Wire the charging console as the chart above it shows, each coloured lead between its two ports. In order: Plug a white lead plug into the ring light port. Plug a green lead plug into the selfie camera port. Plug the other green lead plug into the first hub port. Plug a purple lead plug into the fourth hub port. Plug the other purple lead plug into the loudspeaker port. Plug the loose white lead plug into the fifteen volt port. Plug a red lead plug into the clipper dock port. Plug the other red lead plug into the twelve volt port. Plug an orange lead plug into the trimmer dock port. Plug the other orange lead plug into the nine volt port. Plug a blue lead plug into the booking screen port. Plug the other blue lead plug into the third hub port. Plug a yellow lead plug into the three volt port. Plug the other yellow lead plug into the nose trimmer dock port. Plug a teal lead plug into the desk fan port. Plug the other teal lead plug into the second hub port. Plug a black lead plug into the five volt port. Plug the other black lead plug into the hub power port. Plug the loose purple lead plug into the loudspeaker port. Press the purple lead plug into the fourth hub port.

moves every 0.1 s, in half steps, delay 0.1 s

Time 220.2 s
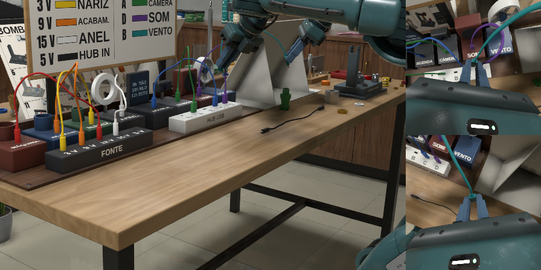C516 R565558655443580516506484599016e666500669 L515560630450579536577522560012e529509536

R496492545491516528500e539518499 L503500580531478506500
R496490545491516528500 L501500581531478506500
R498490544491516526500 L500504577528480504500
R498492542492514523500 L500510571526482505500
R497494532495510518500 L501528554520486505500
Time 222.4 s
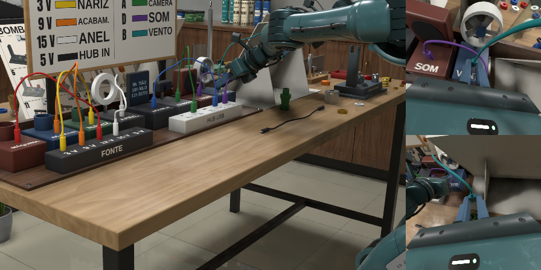C516 R563555671423560522527500596016e679508668 L515579658435560546558500581012e550528560

R501502502 L501524498
L503528497
L503532497
hold
hold
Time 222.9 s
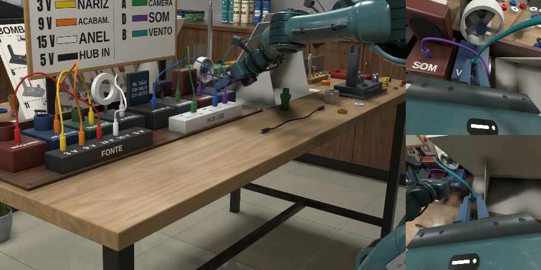C516 R563555671423560522527500596016e679508668 L515581658434558547558500581012e551529560

L501520498
L499512498
L499504498
L500500500
L500498500
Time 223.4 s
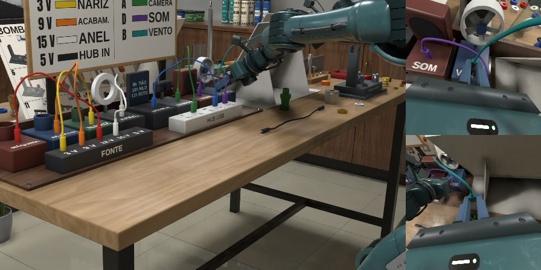C516 R563555671423560522527500596016e679509668 L515581658435560547558500581012e550529560

R500498500
hold
hold
L500498500500500500515
hold
hold
